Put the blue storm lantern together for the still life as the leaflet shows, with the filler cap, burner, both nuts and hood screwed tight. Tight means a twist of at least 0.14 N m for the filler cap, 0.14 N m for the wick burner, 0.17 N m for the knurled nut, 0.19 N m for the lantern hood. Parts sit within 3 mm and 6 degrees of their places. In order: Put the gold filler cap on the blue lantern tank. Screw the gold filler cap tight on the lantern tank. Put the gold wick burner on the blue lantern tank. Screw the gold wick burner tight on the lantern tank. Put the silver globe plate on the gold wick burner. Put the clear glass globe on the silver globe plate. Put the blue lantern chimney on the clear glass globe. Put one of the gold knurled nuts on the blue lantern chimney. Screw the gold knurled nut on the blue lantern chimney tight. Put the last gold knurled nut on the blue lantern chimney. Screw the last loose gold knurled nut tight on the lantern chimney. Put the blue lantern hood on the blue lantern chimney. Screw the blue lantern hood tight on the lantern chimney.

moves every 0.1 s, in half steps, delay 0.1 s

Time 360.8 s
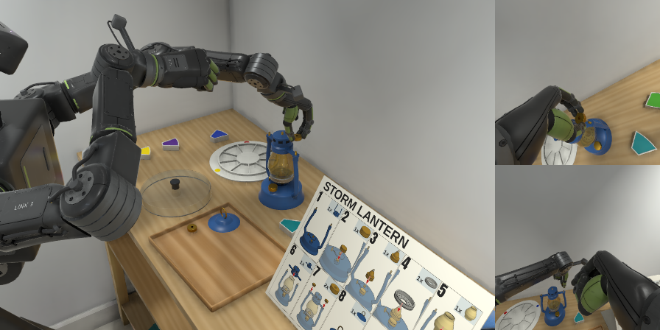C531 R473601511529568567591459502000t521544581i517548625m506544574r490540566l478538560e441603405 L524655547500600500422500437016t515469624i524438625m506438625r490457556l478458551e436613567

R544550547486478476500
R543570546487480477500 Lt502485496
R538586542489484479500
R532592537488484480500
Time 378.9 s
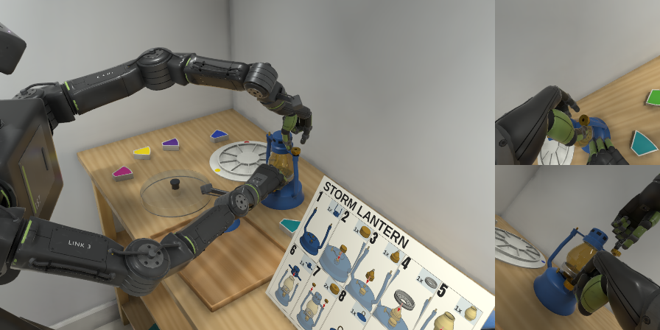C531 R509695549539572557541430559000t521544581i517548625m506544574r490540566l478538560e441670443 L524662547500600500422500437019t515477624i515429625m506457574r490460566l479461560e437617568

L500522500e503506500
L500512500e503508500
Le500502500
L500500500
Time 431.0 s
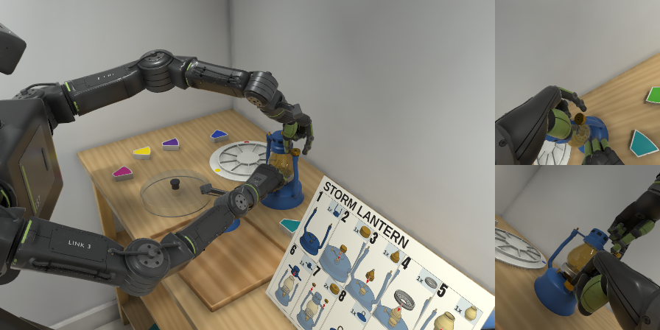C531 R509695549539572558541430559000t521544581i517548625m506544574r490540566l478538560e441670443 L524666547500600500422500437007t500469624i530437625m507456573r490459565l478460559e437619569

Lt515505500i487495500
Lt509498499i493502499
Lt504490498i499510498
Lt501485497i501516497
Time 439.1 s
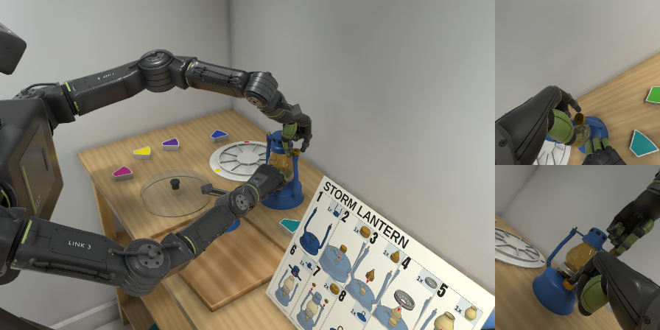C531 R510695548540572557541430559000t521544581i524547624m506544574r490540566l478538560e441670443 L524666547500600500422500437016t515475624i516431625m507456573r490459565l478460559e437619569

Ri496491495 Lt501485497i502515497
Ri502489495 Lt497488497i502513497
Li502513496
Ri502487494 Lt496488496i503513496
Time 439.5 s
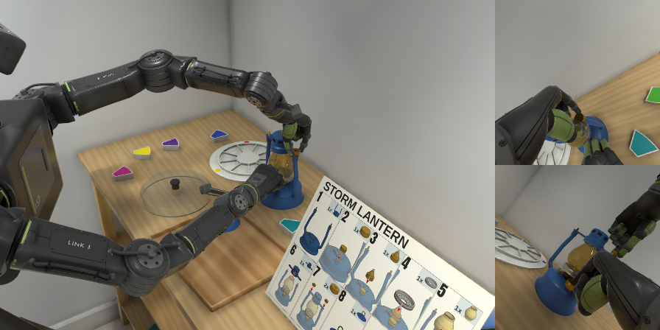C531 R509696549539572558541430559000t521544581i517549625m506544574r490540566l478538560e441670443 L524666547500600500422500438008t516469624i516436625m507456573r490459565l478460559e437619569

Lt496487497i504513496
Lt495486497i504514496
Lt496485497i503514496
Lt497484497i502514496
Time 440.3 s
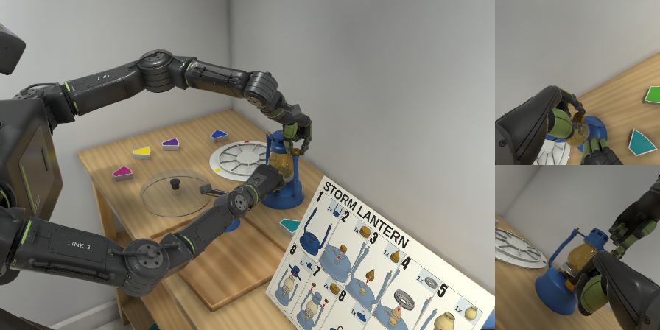C531 R509696549539572558540430559000t521544581i517550625m506544574r490540566l478538560e441670444 L524666546500600500422500438001t506465625i526444625m507456573r490459565l478460559e437619568

R505530494 Lt493501499i505494501
Ri503484494 Lt493502499i504493501
Lt500505499i499492500
Ri504484493 Lt508508500i491492500
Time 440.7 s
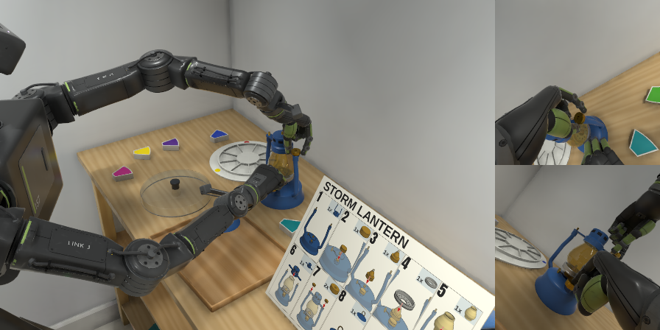C531 R509696549539572558540430559000t521544581i517550625m506544574r490540566l478538560e441670444 L524666547500600500422500437003t500466624i531440625m507456573r490459565l478460559e437619569

Lt514508500i487493500
Lt499500500i501500500
Lt500499500i499500500
Ri504484493 Lt506502500i495499500m500500501l501501500
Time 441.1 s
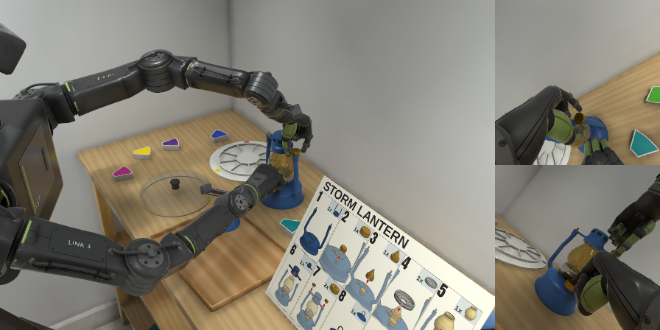C531 R509696549539572558540430559000t521544581i517549625m506544574r490540566l478538560e441670444 L524666547500600500422500437015t509474624i522432625m507456573r490459565l478460559e437619569

hold
Lt507494500i494501500
Lt502495500i497503500
Li498504500r500500501
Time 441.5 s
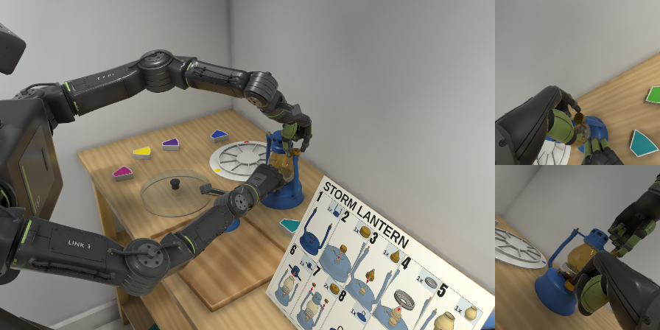C531 R509696549539572558540430559000t521544581i517549625m506544574r490540566l478538560e441670444 L524666547500600500422500437015t515473624i516431625m507456574r490459565l479461559e437619569

Ri504483493 Lt500501500i500505500
Lt500498499i500503499
Lt500494498i501505498m500500498r500500498l500500499
Ri504485494 Lm500500497r500500497l500500497
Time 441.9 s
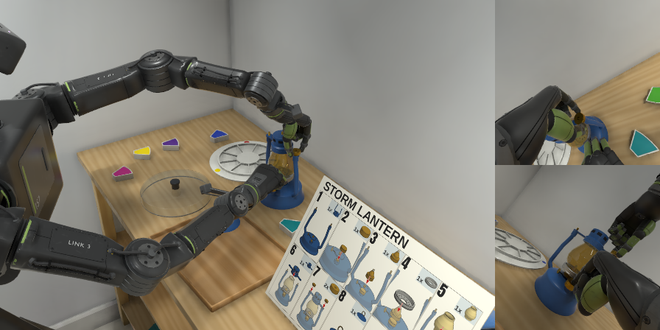C531 R509695549539572558540430559000t521544581i517548624m506544574r490540566l478538560e441670444 L524666547500600500422500437011t515471624i515434626m507456574r490459566l479461559e437619569

Lm500500497
Lm500500497r500500497l501500497
Ri503486494 Li500505499m500500497r500500497
Lm500500497l500499498
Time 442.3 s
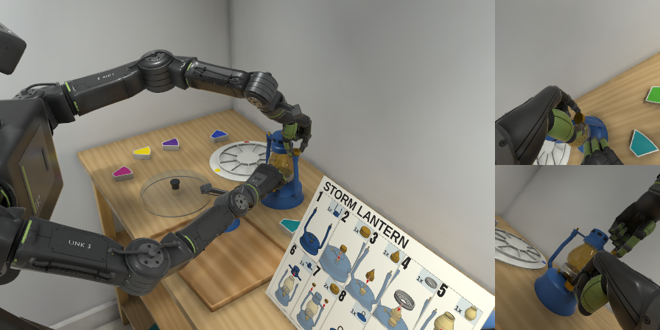C531 R509695549539572558540430559000t521544581i517547624m506544574r490540566l478538560e441670444 L524666547500600500422500438010t515469624i515434625m507456571r490460563l479461556e437619569

Lm500500497r500499498
Lr500499498l500499499
hold
Ri503487494 Lt500494499i501506499m500500499l500500499
Lr500499499
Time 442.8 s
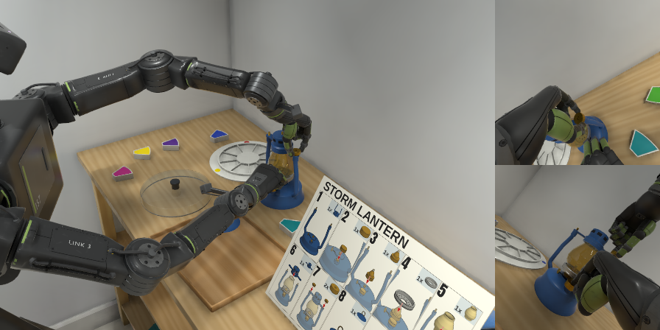C531 R509695549539572558540430559000t521544581i517547624m506544574r490540566l478538560e441670444 L524666547500600500422500438009t515469624i515435625m507456566r490458559l478460553e437619569

Lm500500499
Lm500500499r500499499l500499499
Li501507498
Lm500500499r500500499
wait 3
Ri503488495
hold
L500498497
hold
Ri502488495
hold
Ri502489495 Lt501487497i502512497
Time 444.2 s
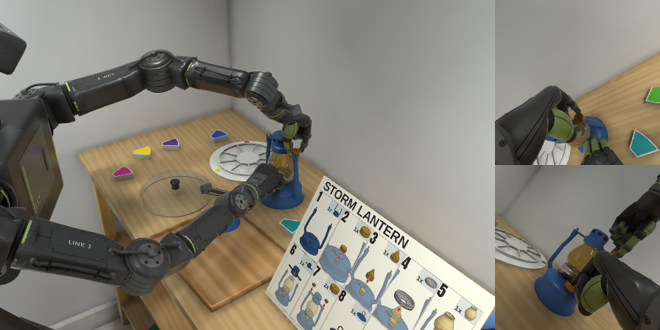C531 R509695549539572558541430559000t521544581i519547624m506544574r490540566l478538560e441670443 L524666547500600500422500437009t515469624i515435625m507456565r490458558l478459552e437619569

Lt501497499i501503499m500500502r500500501l500500501
Lt500506500i500495500r500501502l500500502
R494532498i493491495 Lt501506500m500500503r500501503l500501502
Ri494491495 Li499496500m500500503l501501502
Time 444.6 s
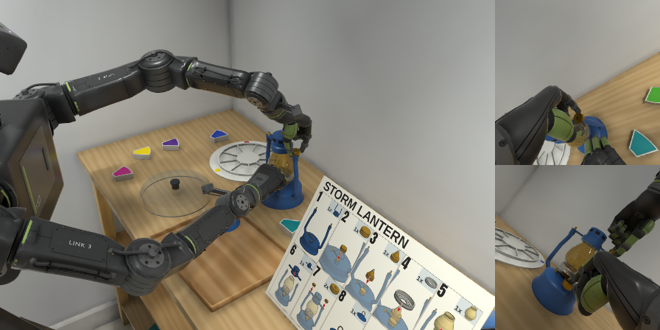C531 R510695549539572558541430559000t521544581i526546624m506544574r490540566l478538560e441670443 L524666546500600500422500438010t515470624i516434625m507456566r490458559l478459553e437619569

R496532495i495491495 Li499498500r500500502
Ri501489494 Lt502500500m500500502r500500502l500500502
Ri502487494 Lt501498500i499502500
Lt501493499i501507499m500500501l500500501
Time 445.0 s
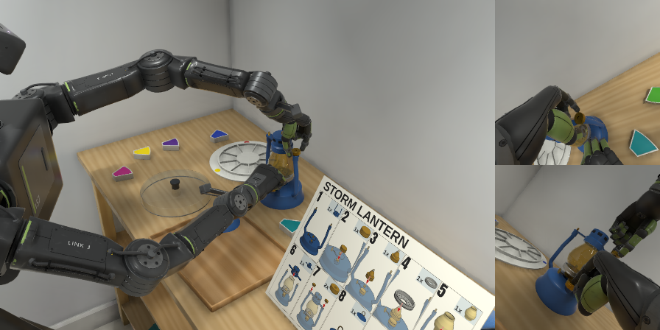C531 R508696549539572558541430559000t521544581i517550625m506544574r490540566l478538560e441670443 L524666547500600500422500437017t516474624i515430625m507456569r490459562l478460556e437619569

R506530492 Lt501486498i502514498m500500501r500500501
Lt500484497i502515497
Ri503486495 Lt497488497i502514497m500500501r500500501l500500501
hold
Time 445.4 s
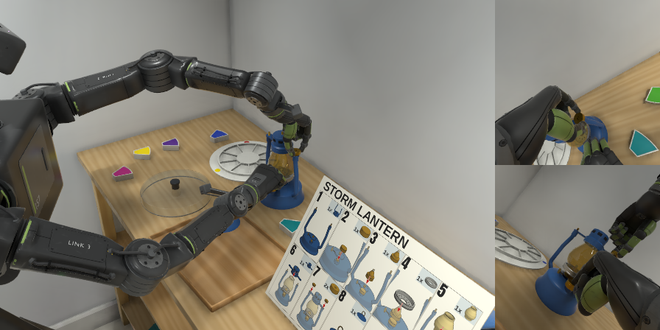C531 R508696549539572558540430559000t521544581i517550624m506544574r490540566l478538560e441670443 L524666547500600500422500437007t517468624i515435625m507456570r490459563l478460557e437619568

Ri503486494 Lt496488497i503514496m500500501
Lt496487497i505514496
Ri502486494 Lt495486497i505514496
Ri502487495 Lt496485497i504514496
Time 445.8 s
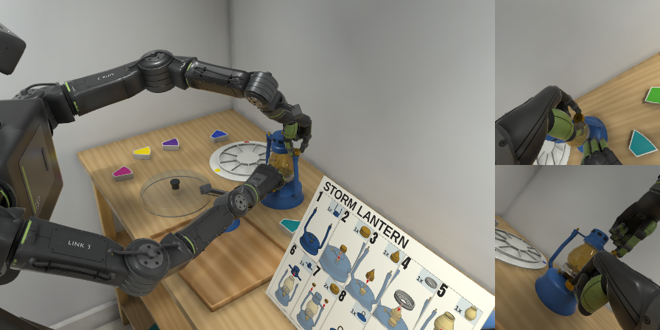C531 R509696549539572558540430559000t521544581i517549625m506544574r490540566l478538560e441670444 L524666546500600500422500438006t514467624i518436625m507456571r490459564l478460557e437619568

Lt496485497i502514496r500500501
Ri503485494 Lt498484497i501514496
hold
Lt491499499i504498501
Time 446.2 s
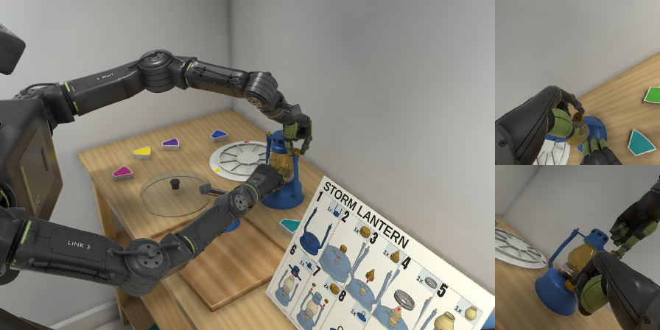C531 R508695549539572558541430559000t521544581i517549625m506544574r490540566l478538560e441670444 L524666545500600500422500438000t508464625i525446624m507456572r490459564l478460557e437619568

Lt490502499i507491502
Lt491503499i506490502
Lt499504499i499492500
L500500500t509507500i491492500m500500501
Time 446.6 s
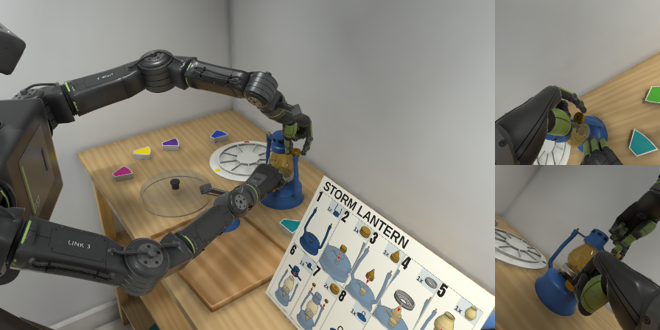C531 R509695549539572558540430559000t521544581i517548624m506544574r490540566l478538560e441670444 L524666547500600500422500437003t499466625i531439625m507456572r490459564l478460557e437619568

Lt515507500i486493500
Lt514504499i488497500
Lt508498499i493503500
Lt504490498i499511498
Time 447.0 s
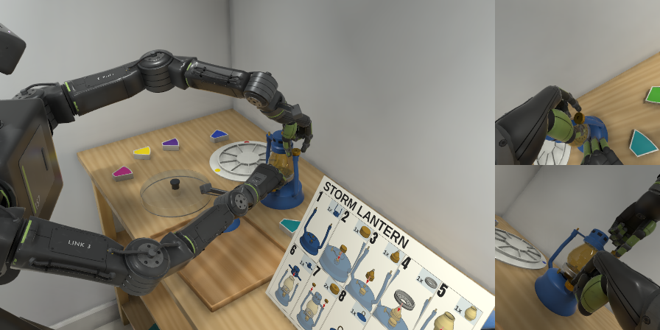C531 R509695549539572558540430559000t521544581i517548624m506544574r490540566l478538560e441670444 L524666547500600500422500437014t513473624i517431625m507456572r490459564l478460557e437619569

Lt501485497i501515497
Lt498487497i502514496
Ri503487495 Lt497488497
Li503514496
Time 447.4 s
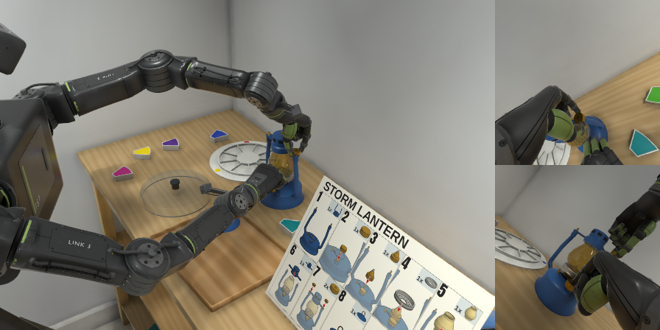C531 R509695549539572558541430559000t521544581i517548624m506544574r490540566l478538560e441670444 L524666547500600500422500437008t515468624i515435625m507456572r490459564l478460557e437619569

Ri502488495 Lt497487497i504514496
Ri503487495 Lt496486497i505514496
Lt495485497i505515496
Ri502489495 Lt496484497i504516496
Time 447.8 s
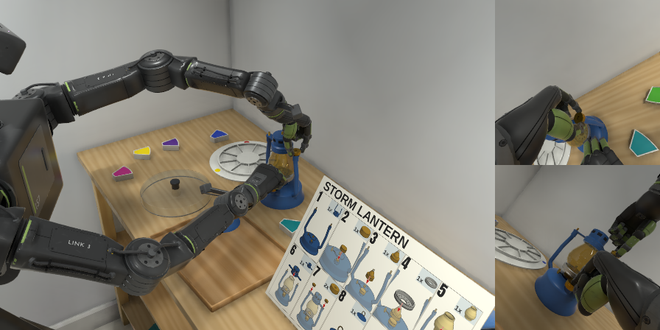C531 R509695549539572558541430559000t521544581i517548624m506544574r490540566l478538560e441670444 L524666547500600500422500437007t512467625i521436625m507456572r490459564l478460557e437619568

Ri502488495 Lt497483497
Li500513496
Ri503486494 Lt500489498i500508498
Lt496494498i502503499
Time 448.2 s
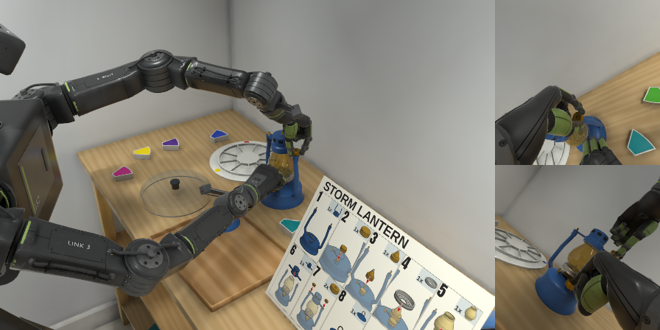C531 R508696549539572558541430559000t521544581i517549625m506544574r490540566l478538560e441670444 L524666545500600500422500438000t509464625i525445624m507456572r490459564l478460557e437619568

R506532492 Lt490501499i506493502
Ri503485493 Lt489503499i506491502
Lt496504499i502490501
Ri504485493 Lt506506499i494491500
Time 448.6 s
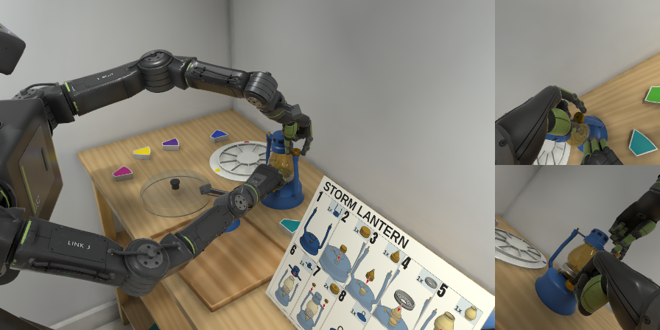C531 R509696549539572558540430559000t521544581i517549625m506544574r490540566l478538560e441670444 L524666547500600500422500437003t499466625i530440625m507456572r490459564l478460557e437619568

Lt513508500i488492500
Ri502487495 Lt513506500i487495500
Lt499499500i500501500
Ri503486494 Lt503502500i497500500m499500502r500501501l500501501
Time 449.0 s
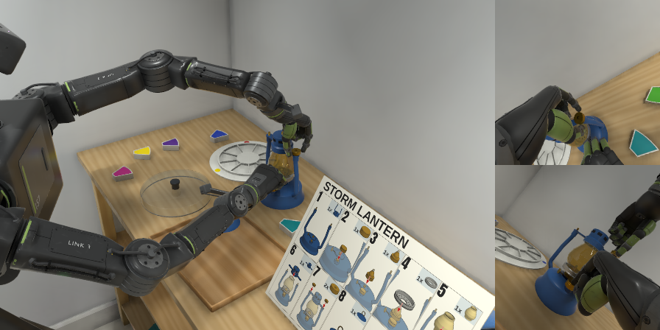C531 R508696549539572558540430559000t521544581i517549625m506544574r490540566l478538560e441670443 L524666547500600500422500437014t512473625i518431625m507456572r490459564l478460557e437619569

Ri504484493 Lt504502500i497500500l501501502
Lt506506500i495497500r500501501l501501502
hold
Ri504483493 Li499498500
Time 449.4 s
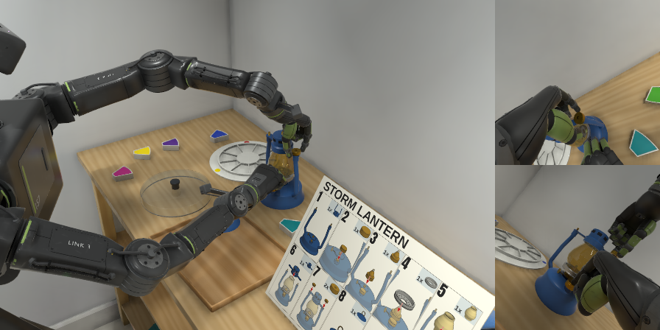C531 R509696549539572558540430559000t521544581i517549625m506544574r490540566l478538560e441670443 L524666547500600500422500437018t515476625i516430625m506456574r490460566l479461559e437619569

hold
L500498500
L500488500
L500476500
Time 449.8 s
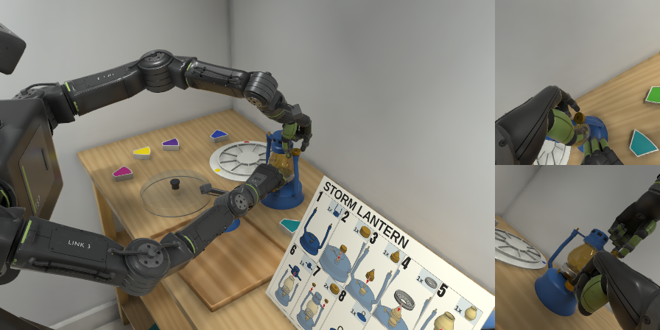C531 R509695549539572558540430559000t521544581i517547624m506544574r490540566l478538560e441670444 L524666547500600500422500437020t515478625i515429625m506456574r490460566l479461560e437619569

L501474498
R505532491 L501480498
L500488500
hold
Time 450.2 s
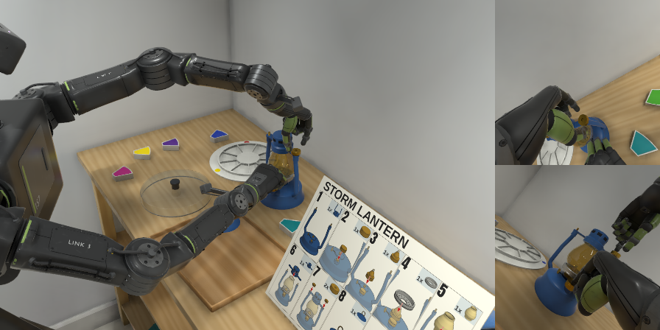C531 R509695549539572558540430559000t521544581i517547624m506544574r490540566l478538560e441670444 L524661547500600500422500437020t515478625i515429625m506456574r490460566l479461560e437617568

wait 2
Ri504486493 Li500499500
Lt500507501i501491502m500499507
Ri503487494 Lt500519501i503481502m499489531
Ri504485492 Lt500526500i506472499m498460547
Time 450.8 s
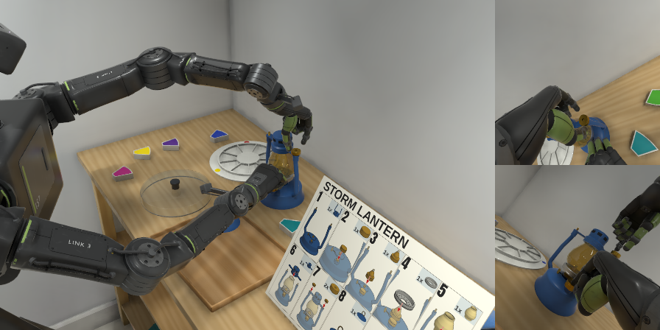C531 R509695549539572558541430559000t521544581i517548624m506544574r490540566l478538560e441670444 L524661547500600500422500437023t515479625i515426626m506456576r490460566l479461560e437617568

Ri504485493 Lt500526497i504477497m499447539
Lt500517497i505485497m501452518
Lt500509498m502473503
Ri504484493 Lm502488500
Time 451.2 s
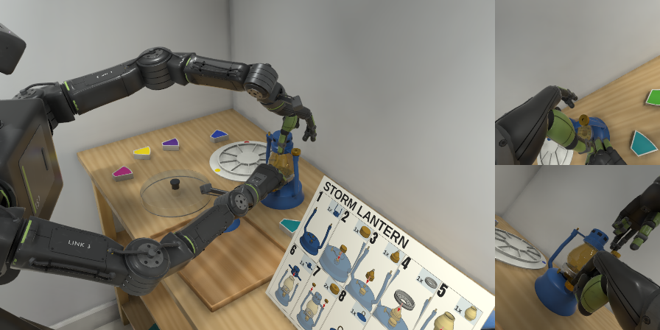C531 R509695549539572558540430559000t521544581i517548624m506544574r490540566l478538560e441670444 L524661547500600500422500437093t515509624i521397625m505406625r490460566l479461560e437617568

hold
Lm500498500
Ri504483493
hold
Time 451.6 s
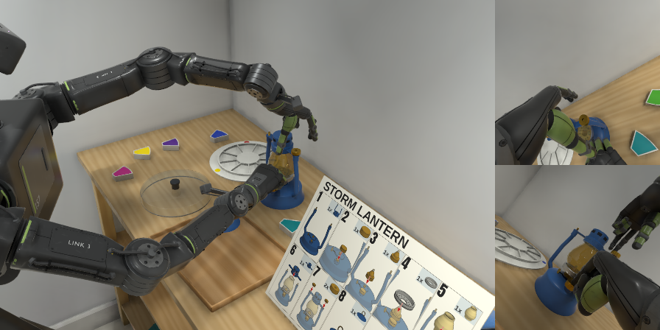C531 R509695549539572558540430559000t521544581i517548625m506544574r490540566l478538560e441670444 L524661547500600500422500437096t515512623i523394624m506394625r490460566l479461560e437617568

Ri504484493
Ri503486494
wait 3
Ri503487494
hold
hold
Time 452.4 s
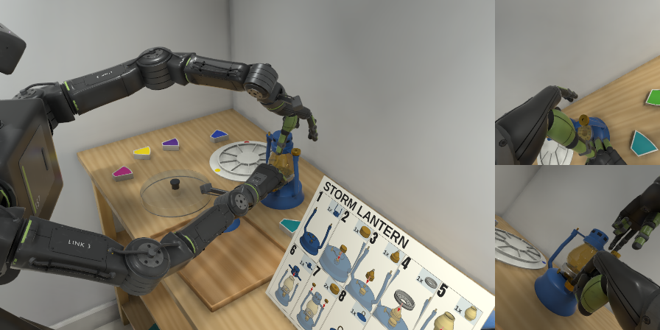C531 R509695549539572558541430559000t521544581i517547624m506544574r490540566l478538560e441670444 L524661547500600500422500437096t515512623i523394624m506394625r490460566l479461560e437617568

hold
Ri504485493
Ri504484493
Lt500486501i501513501m500509500
Lt500483501i501516501m500512500
Ri503485494 Lt500486501i500513501m500512500
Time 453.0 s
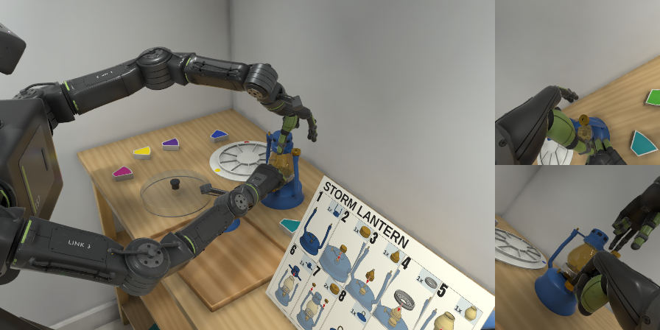C531 R509695549539572558541430559000t521544581i517548625m506544574r490540566l478538560e441670444 L524661547500600500422500437082t515501624i524406625m506401625r490460566l479461560e437617568

Lt500488500i500512500m500512500
Lt500486500i500512500m500512500
Ri503487494 Lt500487500i500511500m500512500
Lt500489500i500511500m500512500
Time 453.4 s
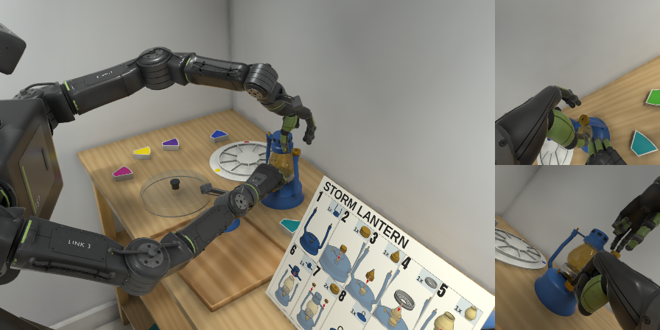C531 R509695549539572558541430559000t521544581i517547624m506544574r490540566l478538560e441670444 L524661547500600500422500437055t515487624i524419625m506415625r490460566l479461560e437617568

Lt500498500i500505500m500512500
Lt500498500i500505500m500505500
Lt500501500i500501500
Lt500495499i500504499m500501499l500500499
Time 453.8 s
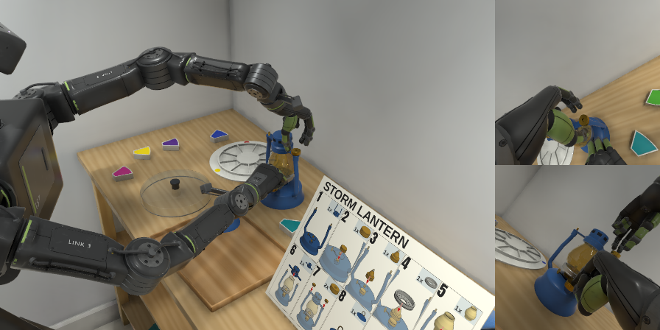C531 R509695549539572558541430559000t521544581i517546624m506544574r490540566l478538560e441670444 L524661547500600500422500437040t515481625i524427626m506426625r490460566l479461560e437617568

Lt500498500i500501500m500502500l501500500
Lt500494499i500503499m500503499l500500499
Lt500500501i500499500m500501500l500500501
L501500498500494500500
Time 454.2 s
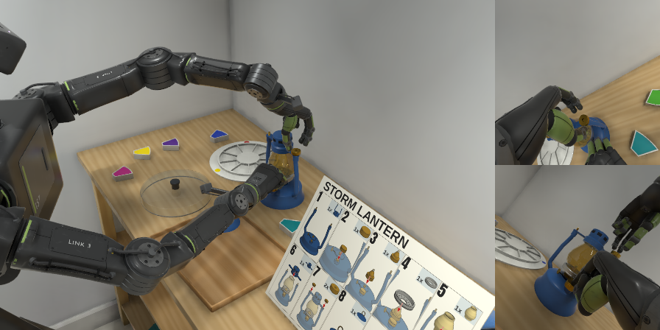C531 R509695549539572558541430559000t521544581i517546624m506544574r490540566l478538560e441670444 L524661547500600500422500437033t515477624i524430625m506428625r490460566l479461559e437617568

L500502500500484500500
L498504499500476500500
Ri502488495 L498506499500476500500t500500499
Ri502489495 L501506498500480500500
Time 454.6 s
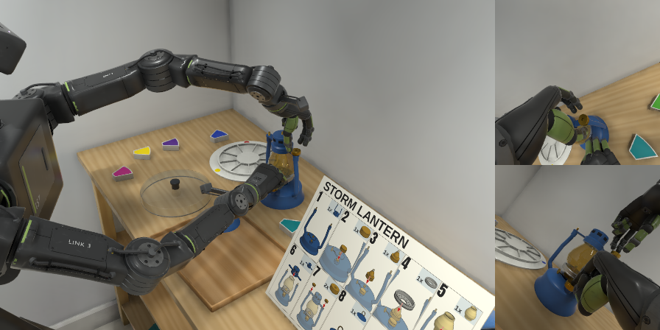C531 R509695549539572558541430559000t521544581i517546624m506544574r490540566l478538560e441670444 L524662547500600500431500428035t515478625i524428625m506428625r490460566l479461560e438617565

R502532491 L502508501500482500500
Ri499489495 L499510502500484500500
L497516500502490501500
Ri496491495 L497516500
